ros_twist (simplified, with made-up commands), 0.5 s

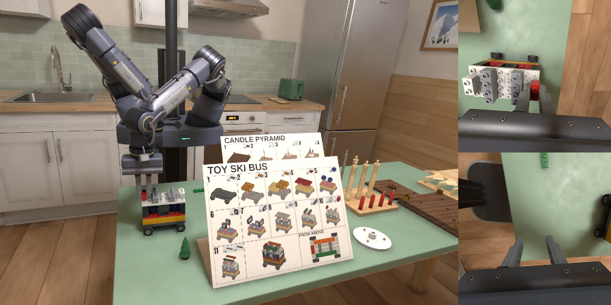R 310 -61 892, 0 0 -100, 99 16 0, 41. L 551 -79 885, -1 0 -100, 9 -100 0, 14. Base. Camera 1311 12 1298, -92 20 -34, 18 98 6

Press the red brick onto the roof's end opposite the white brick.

right_twist: {linear: {x: 0.000, y: 0.000, z: 0.000}, angular: {x: 0.00, y: 0.00, z: 0.00}}
right_gripper: {position: 0.041}
left_twist: {linear: {x: 0.000, y: 0.000, z: -0.006}, angular: {x: 0.00, y: 0.00, z: 0.00}}
left_gripper: {position: 0.000}
cmd_vel: {linear: {x: 0.000, y: 0.000}, angular: {z: 0.000}}
